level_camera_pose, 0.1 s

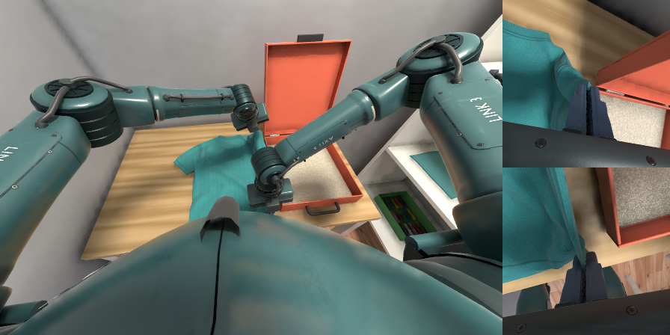R 59 480 204, 11 99 -3, 99 -11 12, 3. L 14 410 501, 19 83 53, 94 -30 14, 4. Base. Camera 538, 0 80 60, 100 0 0
R515620301511599497599489512003 L504603375519583553594470514004 B500500500

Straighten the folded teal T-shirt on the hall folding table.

R514620301516599498598484512005 L500604375520583552593468517005
